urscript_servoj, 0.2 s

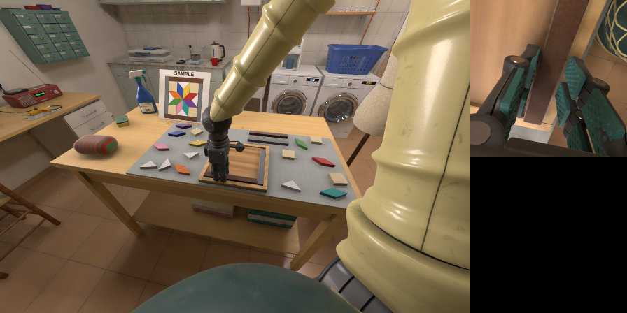R joints 159 12 19 132 -31 -35 -17, 532 -138 911, 0 1 -100, -84 55 0, 29. Torso joints 505. Base. Head -22 41. Camera 128 -32 1362, 70 -28 -66, -38 -93 0
servoj([2.7678, 0.2150, 0.3257, 2.2989, -0.5464, -0.6105, -0.2947])
rq_move(189)
set_torso([0.505])
set_base([0.000, 0.000, 0.0000])
set_head([-0.3874, 0.7203])

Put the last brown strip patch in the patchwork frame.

sync()
